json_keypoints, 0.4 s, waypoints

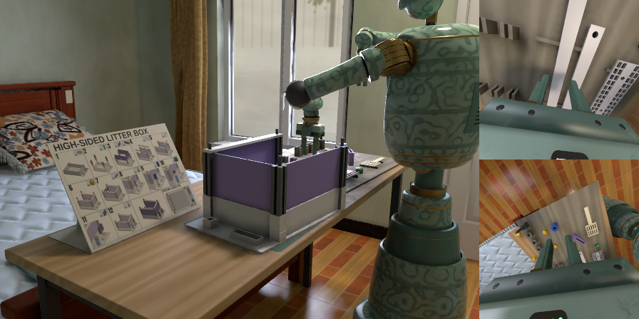R 481 -234 1134, 0 0 -100, -100 0 0, 24. L 432 178 867, 0 0 -100, -98 -19 0, 40. Base. Camera -746 1544 1265, 75 -62 -23, -64 -77 0
{"right": {"points": [481.3, -234.6, 1254.1, 503.2, -234.2, 1134.0, 459.0, -234.1, 1134.1]}, "left": {"points": [431.5, 177.0, 987.4, 402.0, 171.7, 867.4, 461.0, 183.3, 867.5]}, "base": [0.0, 0.0, 0.000]}

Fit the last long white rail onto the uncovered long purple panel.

{"right": {"points": [481.4, -234.6, 1254.1, 503.3, -234.2, 1134.0, 459.1, -234.1, 1134.1]}, "left": {"points": [428.7, 177.7, 948.7, 399.6, 171.9, 828.6, 458.5, 183.9, 828.8]}, "base": [0.0, 0.1, 0.000]}
